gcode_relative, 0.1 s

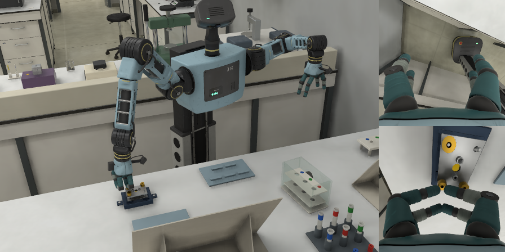R 195 -559 53, -3 -13 -99, 98 -21 0, 5, tips 19 -10 109, 19 11 110, -19 6 107, -19 -6 107. L 279 402 211, 0 0 -100, 0 -100 0, 112, tips 19 66 131, 19 -66 131, -19 -66 131, -19 66 131. Base. Camera 1362 -1052 988, -72 50 -48, 59 81 -4

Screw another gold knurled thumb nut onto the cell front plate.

T1 G91 G1 X0.0 Y0.0 Z0.0 A0.0 B0.0 C-1.5 S3.7
T1 M100 (thumb) 0.0 -3.0 1.0
T1 M100 (index) 0.0 3.0 1.0
T1 M100 (middle) 0.0 2.0 1.1
T1 M100 (ring) 0.0 -2.0 1.1
